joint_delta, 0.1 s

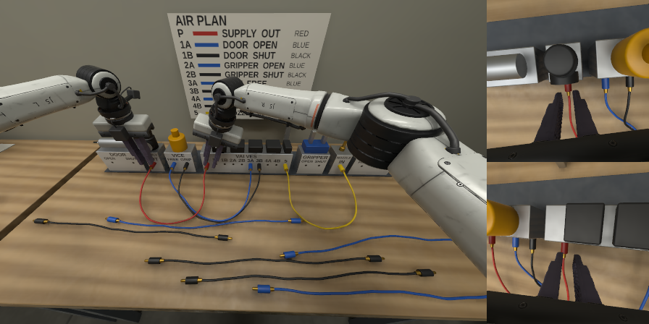R joints 96 -2 -95 56 -80 69 -116, 574 112 87, 15 31 -94, -10 -94 -33, 19. L joints 100 46 -98 74 -88 87 -150, 580 334 91, 11 4 -99, 4 -100 -3, 19. Torso joints 327. Base. Head 0 41. Camera 155 0 454, 75 0 -66, 0 -100 0

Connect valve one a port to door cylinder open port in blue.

R548554473637476510699500 L522527498556499532631500 B500500500
